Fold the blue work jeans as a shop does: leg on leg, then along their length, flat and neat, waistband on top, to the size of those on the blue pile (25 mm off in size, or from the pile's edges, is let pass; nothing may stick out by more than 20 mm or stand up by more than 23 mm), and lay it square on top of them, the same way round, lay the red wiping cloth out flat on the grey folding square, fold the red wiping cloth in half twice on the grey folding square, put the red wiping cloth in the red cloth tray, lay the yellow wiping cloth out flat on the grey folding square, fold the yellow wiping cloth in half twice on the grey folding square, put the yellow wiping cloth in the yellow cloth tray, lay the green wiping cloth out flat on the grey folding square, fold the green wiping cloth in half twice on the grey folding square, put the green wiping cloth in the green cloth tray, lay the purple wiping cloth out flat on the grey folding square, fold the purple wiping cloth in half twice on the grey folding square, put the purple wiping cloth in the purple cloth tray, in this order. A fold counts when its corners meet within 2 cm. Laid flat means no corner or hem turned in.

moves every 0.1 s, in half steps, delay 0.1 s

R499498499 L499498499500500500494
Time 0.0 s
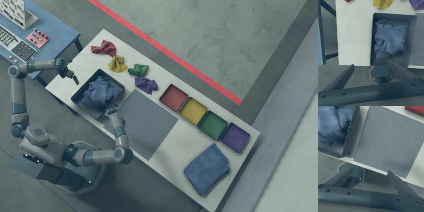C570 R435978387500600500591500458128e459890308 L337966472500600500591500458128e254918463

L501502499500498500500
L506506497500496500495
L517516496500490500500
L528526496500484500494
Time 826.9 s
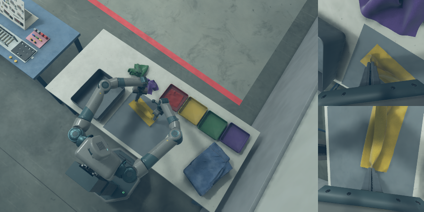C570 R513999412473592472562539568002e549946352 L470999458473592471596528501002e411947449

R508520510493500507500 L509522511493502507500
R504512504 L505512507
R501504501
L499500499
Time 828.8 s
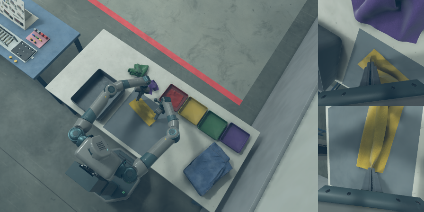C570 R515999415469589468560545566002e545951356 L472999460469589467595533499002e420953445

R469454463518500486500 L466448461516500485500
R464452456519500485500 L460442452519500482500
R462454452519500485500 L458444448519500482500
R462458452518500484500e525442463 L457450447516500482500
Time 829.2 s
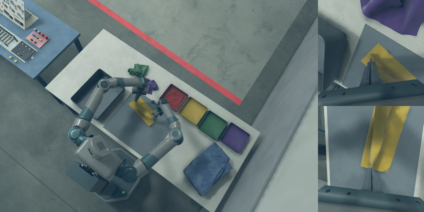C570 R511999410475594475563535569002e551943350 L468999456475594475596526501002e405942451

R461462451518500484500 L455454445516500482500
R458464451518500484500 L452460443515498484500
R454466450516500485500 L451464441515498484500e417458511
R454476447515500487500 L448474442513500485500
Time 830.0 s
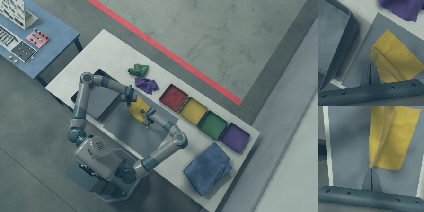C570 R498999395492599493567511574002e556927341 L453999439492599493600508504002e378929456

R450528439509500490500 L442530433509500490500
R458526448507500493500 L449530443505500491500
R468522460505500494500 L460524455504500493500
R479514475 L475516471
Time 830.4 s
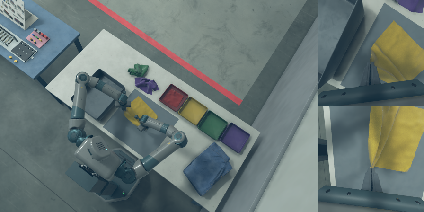C570 R490999386498600499567502574002e554926343 L444999429498600499600502505002e370929457

L486508482501500499500
L494502492
hold
hold
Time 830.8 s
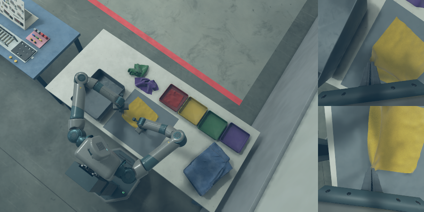C570 R487999383500600500567500574002e553927345 L440999426500600499600500505002e367931457

hold
R507494507 L507492507
R515490516 L518484519
R527482530499500501500 L533476535499500501500e520484499
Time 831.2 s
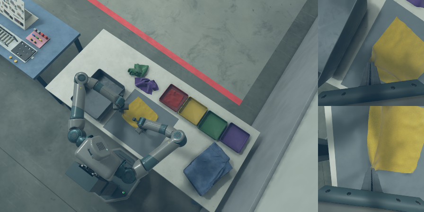C570 R488999384500600500567500574002e553927345 L441999426500600499600500505002e368931457

R536478541497500503500 L542472549497500503500
R542480546496500504500 L546474553496500504500
R543484548495500506500 L546482553495500506500
R540490545493500507500 L545488552493500507500
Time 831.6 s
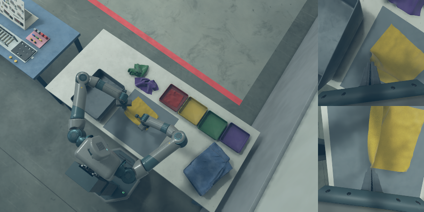C570 R493999390498600498567503574002e554926343 L447999434498600498600502505002e371929457

R539494544492500509500 L543492550490500508500
R536496541491500510500e500516503 L542494549489500509500
R534498539491500510500 L540498548488500510500e558512496
R533502541489502512500 L542504549489500512500
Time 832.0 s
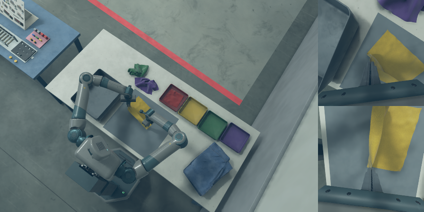C570 R499999397493599493567510574002e555928342 L454999442493599492600508504002e377930457

R534508542488500513500 L543510550488500513500
R534514542487500515500 L545520549488500513500
R534520542487500515500 L543526548488500513500
R529520537489500512500 L537526539489500512500
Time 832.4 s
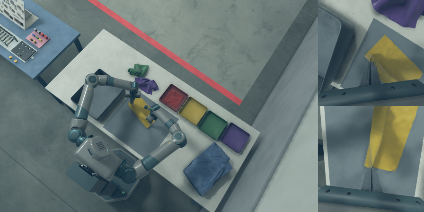C570 R505999404485598486566520572002e555932344 L461999450486598485599515504002e388933456

R521518527492500509500 L527522530492500509500
R513512515 L515514516
hold
hold
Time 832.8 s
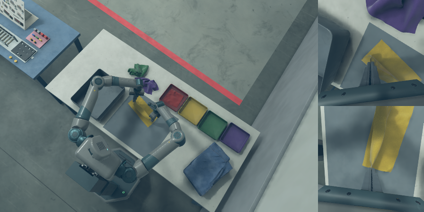C570 R508999408480596481565527571002e553938347 L465999455481596480598520503002e397938454

hold
hold
R499498499497500500500
hold
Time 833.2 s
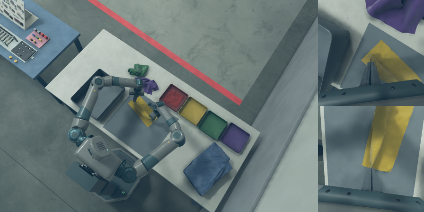C570 R508999408481596481565527571002e553938347 L465999455481596480598520503002e398938454

hold
R499498499500500500500 L500498500
hold
hold
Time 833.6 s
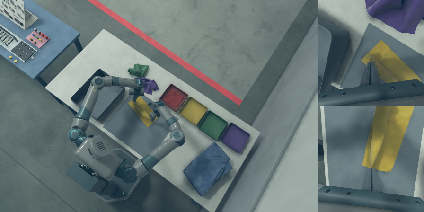C570 R508999409480596480565528571002e552939348 L465999455481596480598520503002e398939454

L500498497
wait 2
R503502500499502501500 L503502503497502503500
R504508504496502504500 L506508508496504504500
R509516508493504507500 L514516518493506507500
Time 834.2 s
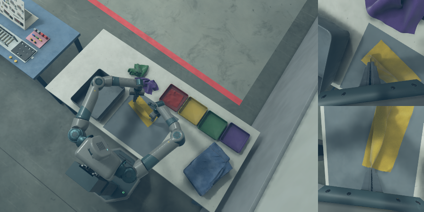C570 R508999409480596480565528571002e552939347 L466999455481596480598520503002e398939454

R510522512491506510500e484528521 L518524525492506509500
R511526515491508510500 L521528527491506510500
R512526514491508510500 L521528527491506510500
R509524511493506507500 L518528525492506509500
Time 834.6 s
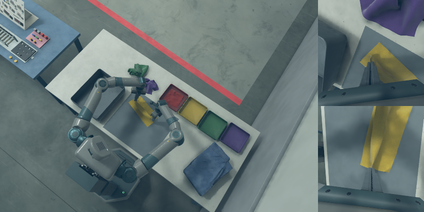C570 R510999411475594477565534568002e551942350 L468999459476594476597525499002e406944451

R508522510493502507500 L518526522493504507500
R508520510495500506500 L518526519496502507500
R508520510495500506500 L515524516497500506500
R506516508 L512518514497500506500
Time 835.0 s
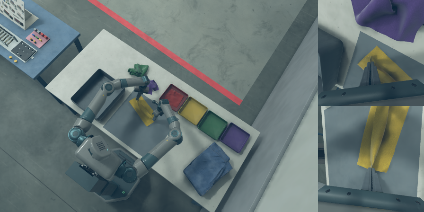C570 R512999412471592474565539565002e549947352 L472999463471592472596529495002e416950446

R505512507497500503500 L508512510
hold
L500502500
hold
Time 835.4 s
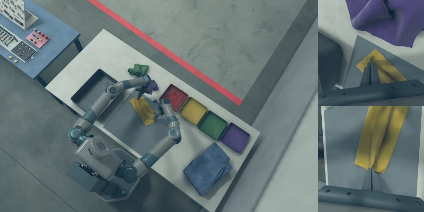C570 R513999414469591472564542564002e547950354 L474999465469591471595531495002e423955442

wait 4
R499498499
hold
hold
R494490495501500496500 L490486493503500497500
R488480492505498491500 L484474488507498493500e455464529
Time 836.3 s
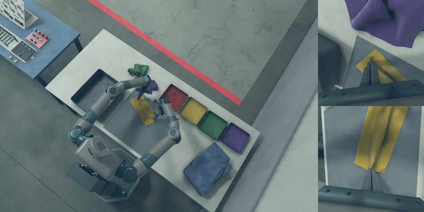C570 R513999414469591472564542564002e547950354 L474999465469591471595531495002e423955442

R481466485509496487500 L475456480511494488500
R474454479515494484500 L466442472513492482500
R469450472516494482500 L457440464515492481500
R465450468516496482500 L453440457515494481500
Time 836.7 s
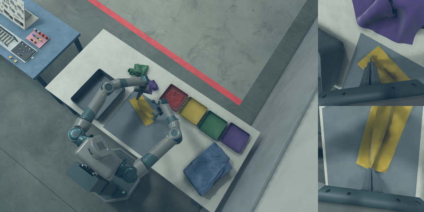C570 R511999413474593475565536567002e549945352 L471999463474593476596527498002e412947449

R459452462516498482500 L445444450516496482500e385432531
R453456457516500485500e512440478 L438448443515496484500
R448460450516500485500 L432454438515498484500
R446464443515500487500 L429458432513498485500
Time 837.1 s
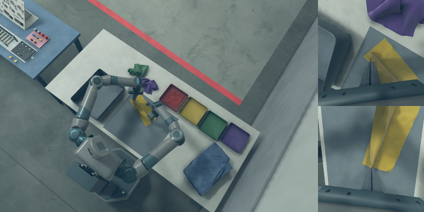C570 R505999408485597484567522571002e552935348 L463999456484597484599517503002e393935455

R446474440514500488500 L432470429512500487500
R452484440512500490500 L439482428511500488500
R458498442512500490500 L446500429511500488500
R461508442511500491500e497482500 L450512427509500490500e450492501
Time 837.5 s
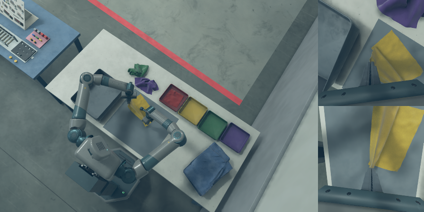C570 R497999399492599492569511572002e553927345 L453999446492599492600508504002e377929456

R462518441511500491500 L453524427509500490500
R465524441508500491500 L454530426508500491500
R469528442507498493500 L457536428507500493500
R473530446 L463536431505500494500
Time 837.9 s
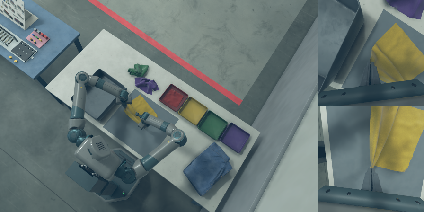C570 R491999391497600498569503572002e553924345 L445999435497600497600503505002e369928457

R476530449503500497500 L467538435
R479532451 L473540438
R484532453 L477540439
R487530452 L483538441e523526502
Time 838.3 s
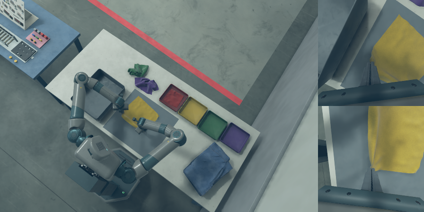C570 R487999383500600500569500572002e552927346 L439999425500600500600500505002e368932457

R490524458 L488532448
R496518466 L492524458
R497512476e501506499 L496516472
L498508482
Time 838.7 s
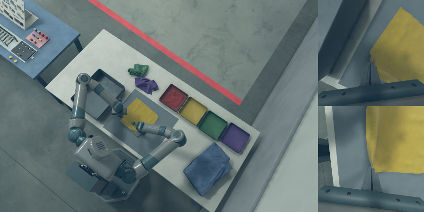C570 R485999376500600500569500572002e553931346 L437999417500600500600500505002e371935457

hold
hold
hold
hold
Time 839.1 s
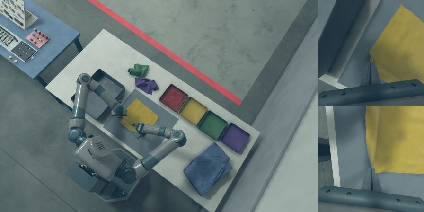C570 R485999375499600500569501572002e553931346 L437999415500600500600500505002e372937457

hold
L500498500
L503498500
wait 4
R500498500
R503492503501498499500 L501490501500494500500
R506484505 L505482507500486500500
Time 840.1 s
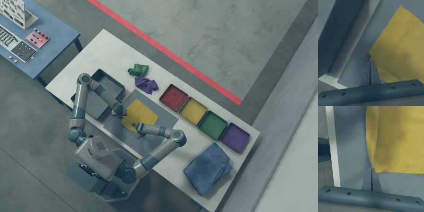C570 R485999375500600500569501572002e553931346 L437999416500600500600500505002e372937457

R510474512501494499500 L511466515500474500500
R515466519500494500500 L514456521500464500500
R518462525500492500500 L518452527500458500500
R521462527 L521452530500454500500
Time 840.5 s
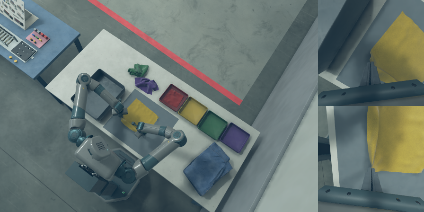C570 R486999377500600500567500574002e553928345 L439999417500600499599500515002e371934457

R524466530500494500500 L524458533500454500500
R524470530499496501500 L525462531499454501500e508476497
R525476531 L528468534500452503500
R526478534497500503500 L531474534499452504500
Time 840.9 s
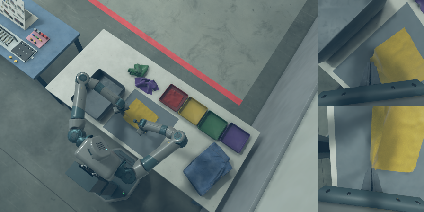C570 R490999381500600500565501576002e554924342 L442999423500600499592501539002e370931457

R527484536 L531478537499452504500
R527486536497500503500 L532482540497452503500
R527490536497500503500 L532488540496454504500
R527494536496500504500 L530492538497454506500
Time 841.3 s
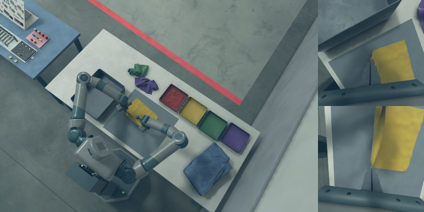C570 R494999387498600498565503576002e555923341 L447999429498600498579503561002e373929457

R527496536495500506500 L529498537496456507500
R527498536493500507500e499512504 L527500538495456509500
R527500536493500507500 L527500538495458509500e534506498
R526502534492500506500 L527502538495458509500
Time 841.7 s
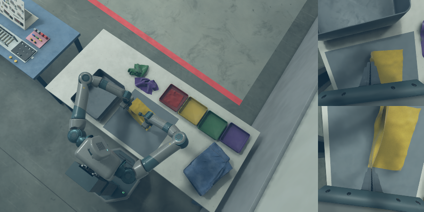C570 R498999393495600495565507576002e555924341 L452999435495600494562508578002e376929457

R527506536490500508500 L530506538495456512500
R529512537489500509500 L532512542495454514500
R530518541488500510500 L536520544494454516500
R532522542488500510500 L536526544492456517500
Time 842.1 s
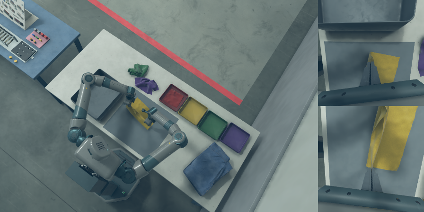C570 R503999399491599490564514575002e555927343 L456999441491599489541514590002e382931456

R526524537489500509500 L531528537495462514500
R520520529490500508500 L524524527495470512500
R512512516 L515516516
L507506507500490503500
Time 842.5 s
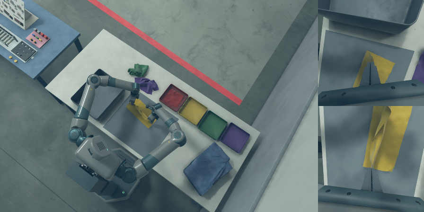C570 R507999405485597483563523574002e553933346 L462999448485597482519520596002e391935455

hold
hold
L499498499
hold
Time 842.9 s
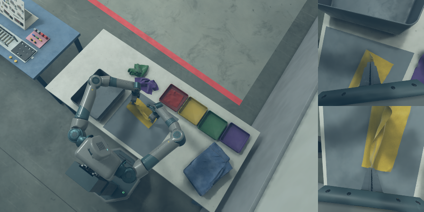C570 R508999406484597482563524574002e553935347 L463999449485597482515520597002e393936455

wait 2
R500502500499500501500 L502502504497498503500
R503506503496502504500 L506506511497494506500
R506514508493502507500 L514514521495490509500
R509518514491502510500 L520520526495488512500
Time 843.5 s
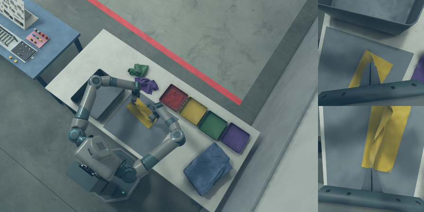C570 R508999406484597481563525574002e552935347 L463999450484597481514521597002e394937455

R509522514491502510500 L523524529495488514500
R509522514491502510500 L523526529495488514500e571536478
R510522512492502509500e484534521 L520526526495488514500
R509522511492502509500 L517524523495488512500
